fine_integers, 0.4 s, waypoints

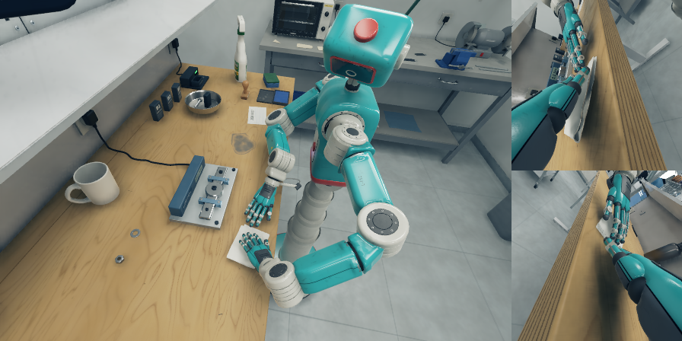R 204 239 960, 6 16 -98, 32 93 17, 21, tips 37 69 49, 18 96 63, 3 102 66, -12 97 63, -27 81 56. L 201 387 965, 22 -5 -97, -43 89 -14, 19, tips 37 -69 49, 18 -94 64, 3 -101 67, -12 -97 63, -26 -81 56. Camera 201 623 1550, 7 -68 -73, -98 -17 6
20398,23910,96004,5139,30558,2665,2056,3675,6855,4913,1754,9586,6277,321,10215,6621,-1182,9701,6292,-2664,8140,5593,20064,38664,96520,-6709,28594,-1477,1869,3663,-6866,4901,1771,-9391,6404,293,-10060,6730,-1192,-9726,6258,-2636,-8087,5608

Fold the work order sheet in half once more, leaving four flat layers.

20162,23258,97570,5163,30605,2437,1360,3663,6876,4969,1747,9597,6292,331,8872,7811,-1181,9656,6365,-2669,8137,5597,20084,38754,95967,-6710,28583,-1463,1926,3588,-6892,4907,1799,-9401,6421,326,-10129,6713,-1229,-9762,6271,-2639,-8079,5617
